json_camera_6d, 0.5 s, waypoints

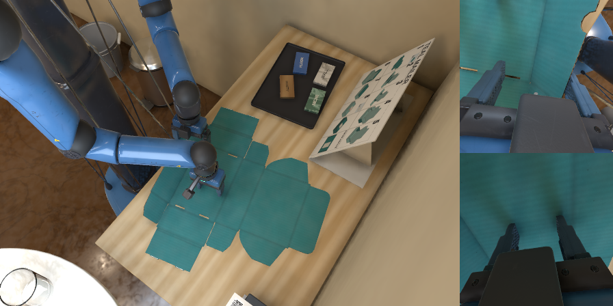R -62 110 1189, 4 47 88, 92 33 -22, 60. L -122 -31 1220, 0 59 81, -93 -31 22, 92. Base. Camera 1912, -4 -47 -88
{"right": {"position": [-0.062, 0.110, 1.189], "rotation": [0.390, -0.822, 0.415, 0.920, 0.326, -0.219], "gripper": 0.060}, "left": {"position": [-0.122, -0.031, 1.220], "rotation": [-0.379, 0.748, -0.545, -0.925, -0.307, 0.222], "gripper": 0.092}, "base": [0.000, 0.000, 0.000]}

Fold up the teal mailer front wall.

{"right": {"position": [-0.063, 0.116, 1.199], "rotation": [0.381, -0.826, 0.416, 0.924, 0.322, -0.208], "gripper": 0.060}, "left": {"position": [-0.121, -0.031, 1.221], "rotation": [-0.378, 0.749, -0.545, -0.926, -0.309, 0.217], "gripper": 0.092}, "base": [0.000, 0.000, 0.000]}
